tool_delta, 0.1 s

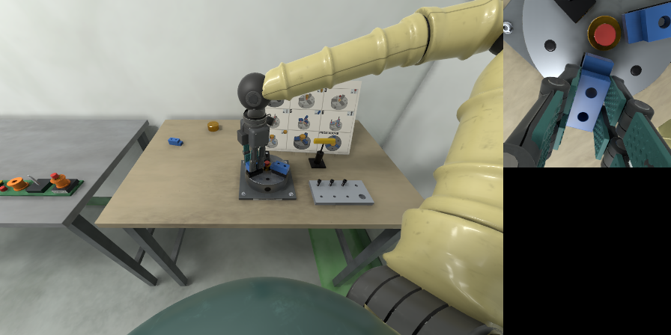R 8 408 451, 0 100 0, 49 0 -87, 24. Base. Head -21 44. Camera 522, 0 69 72, 100 0 0

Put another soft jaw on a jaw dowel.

R500500500500500500476 B500500500 E501500
